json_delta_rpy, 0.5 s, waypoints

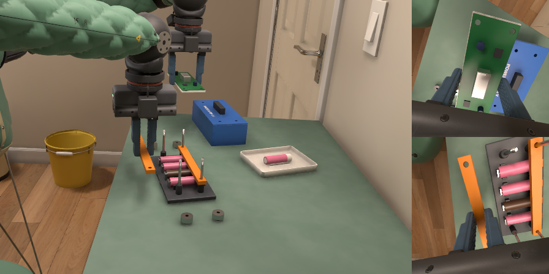R 629 -231 73, 0 0 -100, 92 39 0, 15. L 658 80 133, 0 0 -100, 92 39 0, 57. Camera 811 -984 416, -8 92 -38, 99 11 7

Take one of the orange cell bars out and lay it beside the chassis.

{"right": {"position": {"x": -2.6, "y": -0.5, "z": -48.3}, "rotation": {"roll": -0.2, "pitch": -0.3, "yaw": -0.5}, "grip": 0.10}, "left": {"position": {"x": 0.0, "y": -0.6, "z": 0.6}, "rotation": {"roll": -0.4, "pitch": 0.1, "yaw": 0.0}, "grip": 0.50}}
